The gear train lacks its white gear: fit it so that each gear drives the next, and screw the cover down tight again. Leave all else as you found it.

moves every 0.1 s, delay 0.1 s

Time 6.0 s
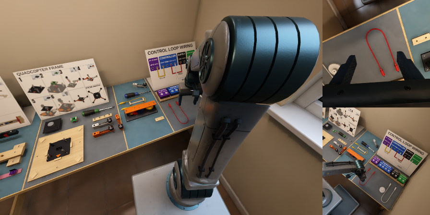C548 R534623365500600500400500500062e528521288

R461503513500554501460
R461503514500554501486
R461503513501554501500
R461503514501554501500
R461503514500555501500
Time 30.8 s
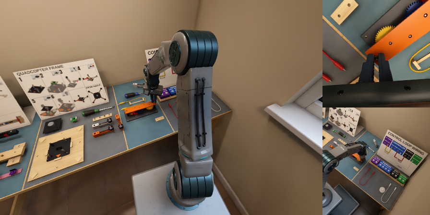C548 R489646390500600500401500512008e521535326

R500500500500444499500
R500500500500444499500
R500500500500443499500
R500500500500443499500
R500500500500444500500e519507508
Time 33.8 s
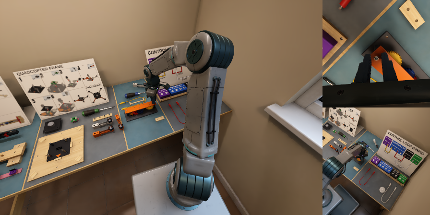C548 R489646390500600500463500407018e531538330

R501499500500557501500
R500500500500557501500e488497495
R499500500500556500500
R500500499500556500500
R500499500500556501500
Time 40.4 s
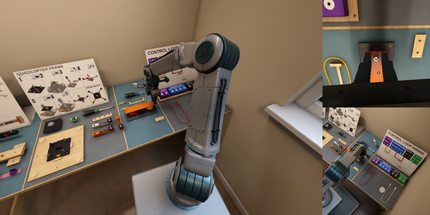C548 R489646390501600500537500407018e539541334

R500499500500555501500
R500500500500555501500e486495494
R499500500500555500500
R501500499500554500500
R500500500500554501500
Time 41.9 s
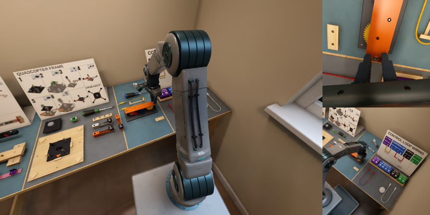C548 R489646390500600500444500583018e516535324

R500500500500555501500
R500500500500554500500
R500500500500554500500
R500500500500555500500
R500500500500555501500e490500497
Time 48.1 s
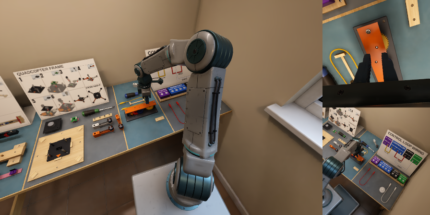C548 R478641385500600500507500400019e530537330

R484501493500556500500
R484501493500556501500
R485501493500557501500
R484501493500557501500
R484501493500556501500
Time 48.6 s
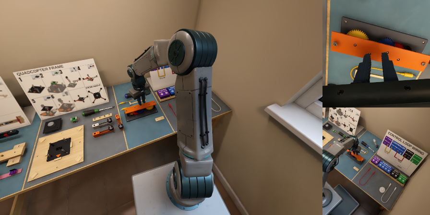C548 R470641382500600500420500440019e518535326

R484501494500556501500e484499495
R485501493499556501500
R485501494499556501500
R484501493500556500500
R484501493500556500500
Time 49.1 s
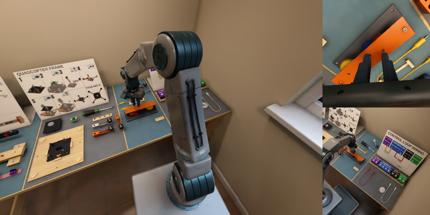C548 R462642378500600499406500535019e509534322

R484501493500556501500
R484501494500557501500
R484501493500557501500
R484501493500556500500
R485501493500555500500
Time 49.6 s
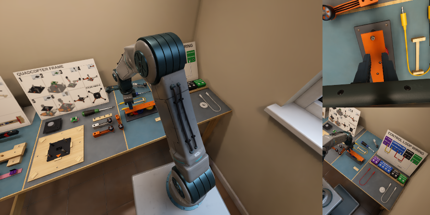C548 R454643375500600500480500598019e499535318

R486503494500551501500e486503494
R488506495500543501500
R492509497500526500500
R495510498500510500500
R499507500
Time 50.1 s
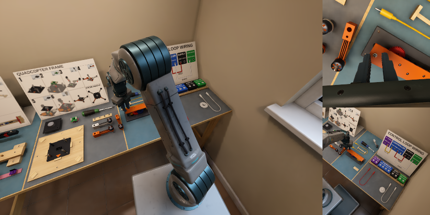C548 R447645372500600500555500583019e492536315

R501503500
hold
hold
R500499500500500500481
hold
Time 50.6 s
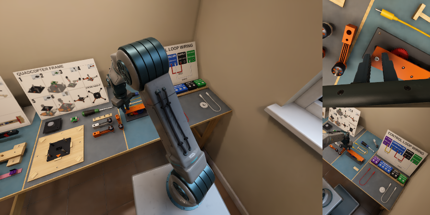C548 R447647372500600500556500583019e491537315

hold
hold
R500500500500496500500
R500500500500478500500
R500500500500458500500
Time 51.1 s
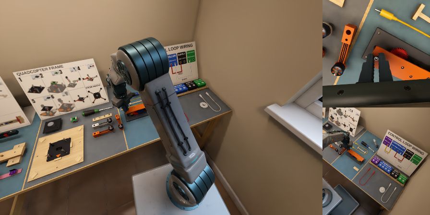C548 R447647372500600500555500583008e491537315

R500500500500447500500
R500500500500445499500
R500500500500445499500
R500500500500445500500e513501511
R500500500500445500500
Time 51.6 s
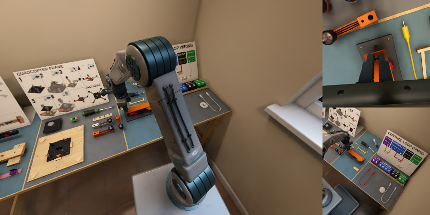C548 R447647372500600500472500596008e496537319

R500500500500445500500
R499500500500445499500
R499500500500445499500
R499500500500445500500e514504512
R499500500500445500500
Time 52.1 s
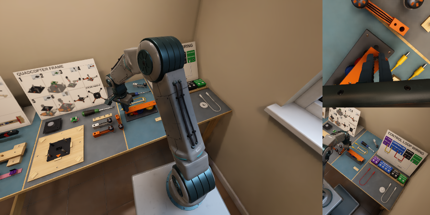C548 R447647372501600500405501530008e501538324

R499500501500445500500
R499500501500445500500
R499500501500445500500
R499500501501445500500
R499500501501445500500e515507514
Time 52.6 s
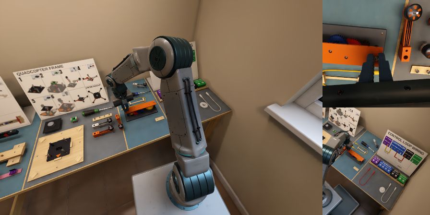C548 R447647372500600499422500437008e508540330

R499500501500445500500
R499500500500445500500
R499500500500445500500
R499500500501445500500
R499500500500445500500
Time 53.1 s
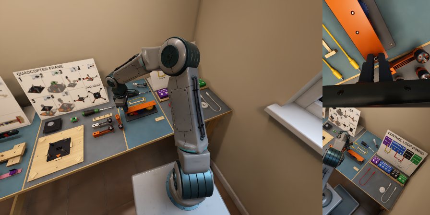C548 R447647372500600500509500400008e515544337

R499500500500445500500e515513516
R499500500500445500500
R499500500500445500500
R499500500500444500500
R499500500500444500500e513517516
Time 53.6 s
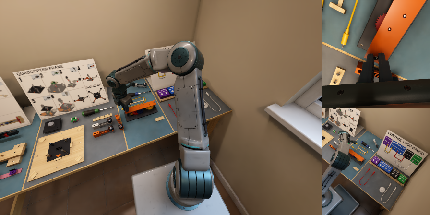C548 R447647372500600500588500452008e521550344

R499500500500449500500
R499500500500467500500
hold
hold
hold
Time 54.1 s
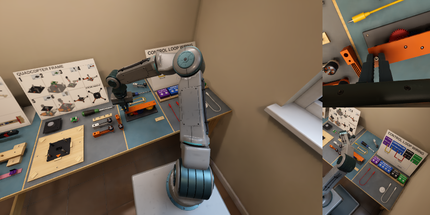C548 R447647372500600500598500519008e526556349

R500500500500522501510
R500500500500544501500
R500500500500555500500e488485486
R500500500500556500500
R500500500500556501500
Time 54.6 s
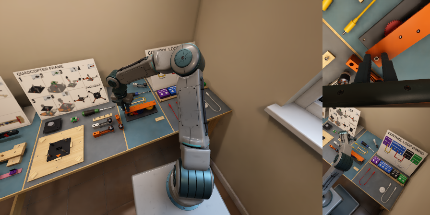C548 R447647372500600500596500471018e523552346

R500500499500555501500
R500500500500555500500
R500500500500555500500e487490488
R500499500500555501500
R501500500499555501500
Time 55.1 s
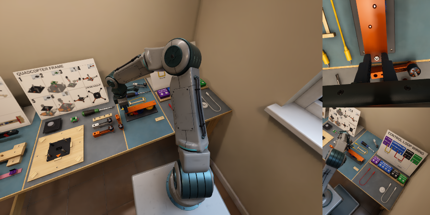C548 R447647372500600501529500404018e516545338

R500500500499555501500
R499500500500555500500
R500499500500555500500
R500499500500555501500
R501500500500555501500
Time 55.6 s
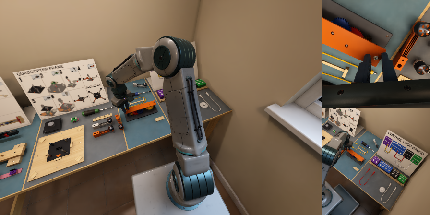C548 R447647372500600500436500423018e509541331

R500500499500555501500e490496491
R500500499499555500500
R500500500499555500500
R500500500500555501500
R500499500500555501500
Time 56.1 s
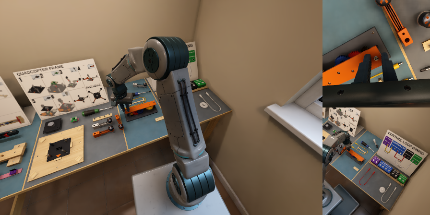C548 R447647372500600499401500511018e503538326

R501499500500555501500
R500500500500555500500
R499501500500555500500
R500500500500555501500
R500500500500555501500e492499492
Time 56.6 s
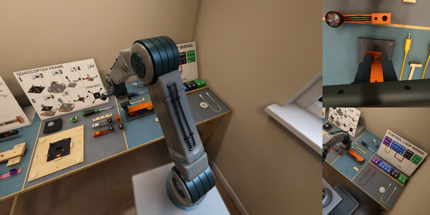C548 R447647372500600500454500589018e497537320

R500499499500555501500
R500500500500555500500
R500500500500551500500
R500500500500533500500
R501500500500513500500
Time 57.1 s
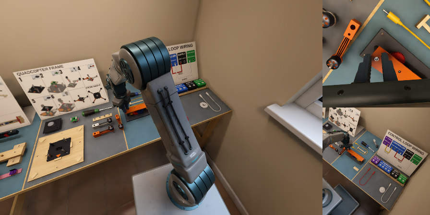C548 R447647372500600500547500589018e492537316

hold
hold
R500500500500500500482
hold
hold
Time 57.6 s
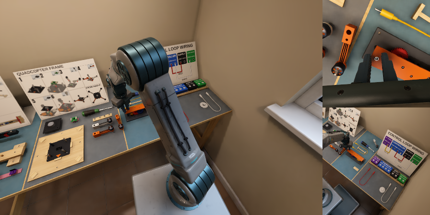C548 R447647372500600500557500582010e491537315

hold
R499499500500496500500
R500499500500477500500
R500499500500457500500
R500499500500446500500
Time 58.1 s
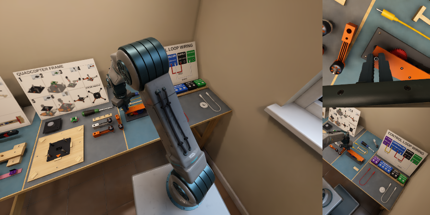C548 R447647372500600500546500589008e491537315

R500499500500443500500
R500499500500443500500e514501512
R500499500500443499500
R500499500500443499500
R499499500500444500500
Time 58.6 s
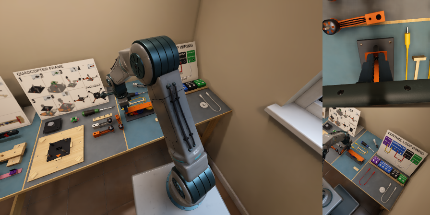C548 R447647372500600500451500587008e497537320

R499499500500444500500
R499499500500443500500
R499499500500443499500e514504513
R499499500500443499500
R499499500500443500500
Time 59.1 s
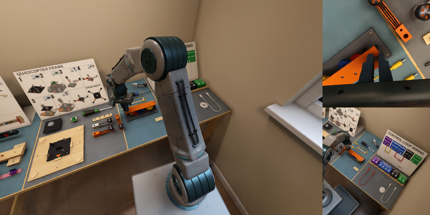C548 R447647372500600500400500505008e503538326

R499499500500443500500
R499500500500444500500
R499500501500444500500
R499500501500443500500e515508514
R499500500500443500500
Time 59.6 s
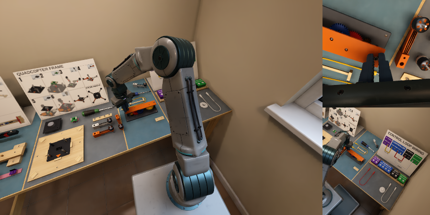C548 R447647372501600500443500418008e509541332

R499500500500443500500
R499500500501443500500
R499500500500443500500e515511516
R499500500500443500500
R499500500500444500500
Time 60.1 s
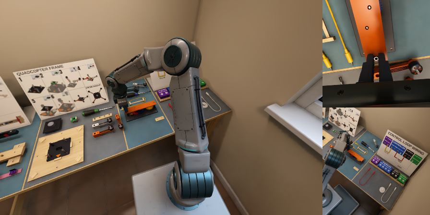C548 R447647372501600500539500408008e517545339

R499500500500444500500
R499500500500443500500e514517516
R499500500500446500500
R499500500500466500500
R499500500500487500500
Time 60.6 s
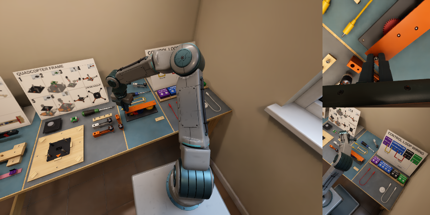C548 R447646372500600500599500483008e524552347

hold
hold
R499500500500523501510
R499500500500545501500
R500500500500556500500e488485486
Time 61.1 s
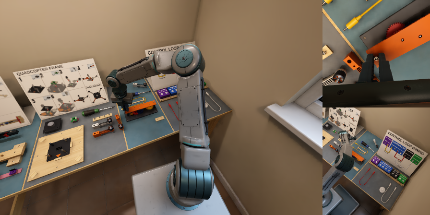C548 R447646372500600500597500475018e522551345

R501500500500557500500
R501500500500557501500
R500500499500557501500
R500500499499557500500
R500500500499557500500e487491488
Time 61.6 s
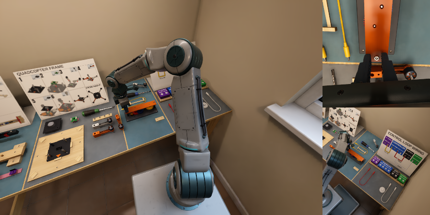C548 R447647372500600500540501408018e517545339

R500499500500557501500
R500499500500557501500
R500500500500556500500
R500500500500556500500
R500500500500557501500
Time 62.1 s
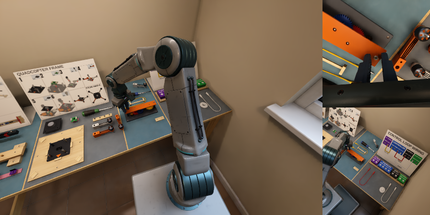C548 R447647372500600500443500418018e510541332

R500499500500557501500e490496490
R500500500499557501500
R501500500499556501500
R500500500500556500500
R500500500500557500500
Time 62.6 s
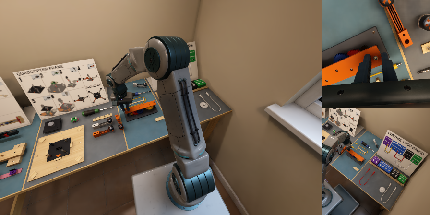C548 R447647372500600500400500505018e504538326

R500500500500557501500
R501499500500557501500
R500499500500556500500
R499500500500556500500
R500500499500557501500e491499492
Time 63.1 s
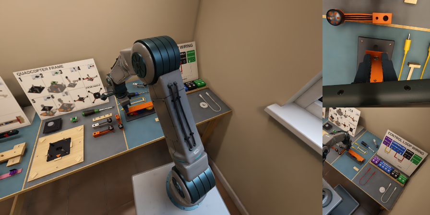C548 R447646372500600500451500587018e497537320

R500500499500557501500
R501500500500557501500
R500500500500553500500
R500500500500534500500
R500500500500513500500
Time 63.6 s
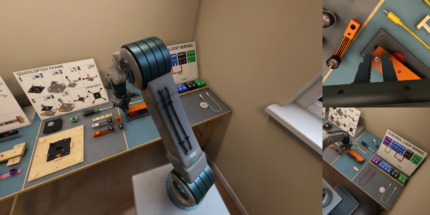C548 R447647372500600500546500589018e492537315

R500500500500502500500
hold
hold
R500500500500500500482
hold
hold
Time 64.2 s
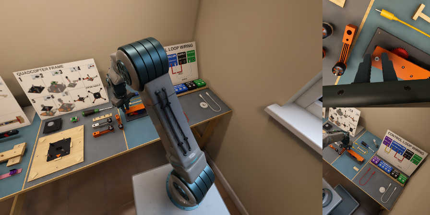C548 R447647372500600500557500582018e491537315

R500500499
R500500499500496500500
R500500499500478500500
R500500499500458500500
R500500499500446500500
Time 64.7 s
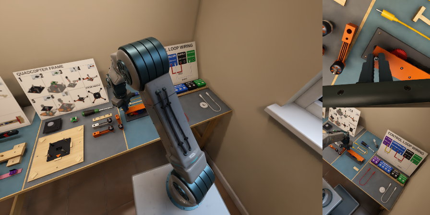C548 R447647372500600501547500588008e492537315

R500500500500444499500
R500500500500444499500e513502512
R500500500500445499500
R500500500500445500500
R500500500500445500500
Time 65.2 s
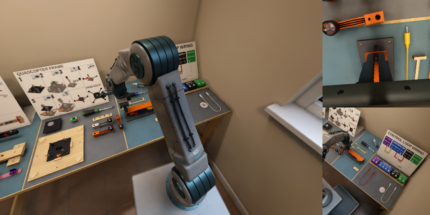C548 R447646372500600500453500588008e497537320

R500500500500444500500
R500500500500444499500
R500500501500444499500e513504513
R499500501500445499500
R499500501500445500500
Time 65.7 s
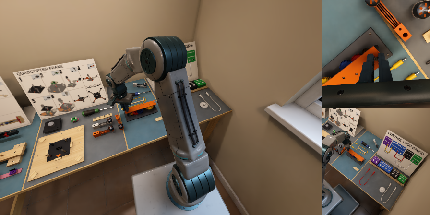C548 R447646372501600500400501509008e503538326

R499500501500445500500
R499500501500444500500
R499500501500444500500
R499500501501445500500e515507513
R499500501501445500500
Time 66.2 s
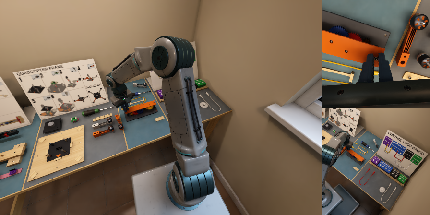C548 R447646372501600499438500422008e509541331

R499500501500445500500
R499500500500444500500
R499500500500444500500
R499500500500445500500
R499500500500445500500e515513517
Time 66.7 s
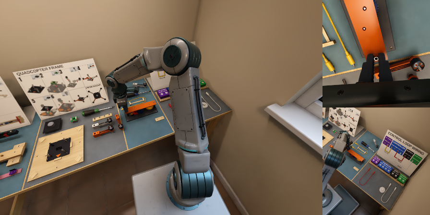C548 R447646372501600500531500405008e516545338

R499500500500444500500
R499500500500444500500
R499500500500445500500
R499500500500445500500e513517515
R499500500500448500500
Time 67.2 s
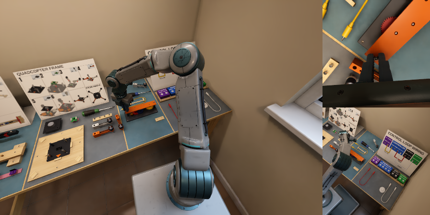C548 R447646372500600500596500474008e523552346

R499500500500466500500
hold
hold
hold
R500500500500522501510
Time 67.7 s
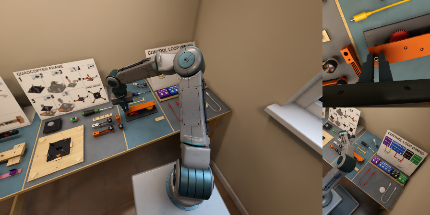C548 R447646372500600500597500523008e526556350

R500500500500544501500
R500500499500555500500e489485487
R500500500500556500500
R500500500500556501500
R500499500500556501500
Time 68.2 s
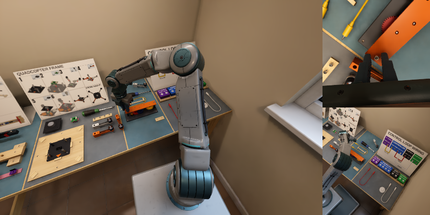C548 R447647372500600500590500456018e522550345

R500500499500556501500
R500500500499555501500
R500500500499555501500
R500499500500555500500e488492488
R500499500500555500500
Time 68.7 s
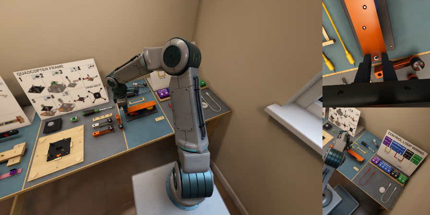C548 R447646372500600500512500401018e515544337

R500500500500556501500
R500500500500556501500
R500500499499555500500
R500499500499555500500
R501500500500555501500
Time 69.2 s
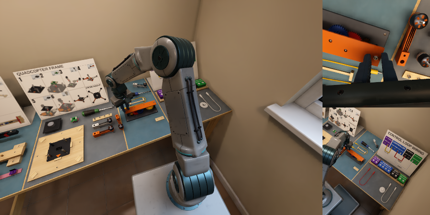C548 R447646372500600500424500435018e508540330

R500500500500556501500
R500500500500556501500e490497491
R500500500500555500500
R500500500500555500500
R500499499500555501500
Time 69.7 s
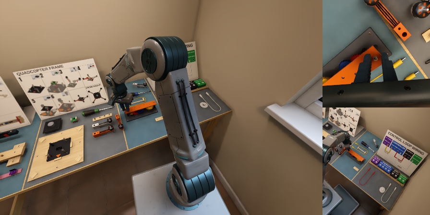C548 R447646372500600500404500529018e502538324

R500500500500556501500
R500500500500556501500
R500500500500555501500
R500500500500555501500
R500500500499555500500e491499493
